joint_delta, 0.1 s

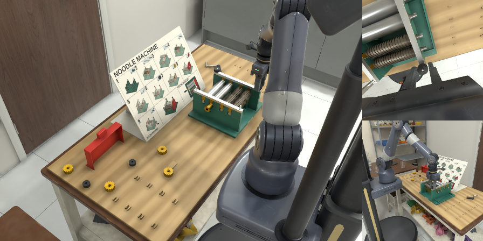R joints 66 39 90 0 51 -59, 241 -407 904, 0 0 -100, -13 -99 0, 32. Torso joints 505. Base. Camera -36 744 1791, 35 -64 -69, -87 -49 1

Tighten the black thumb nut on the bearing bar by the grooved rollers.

R500500502501495221500 B500500500
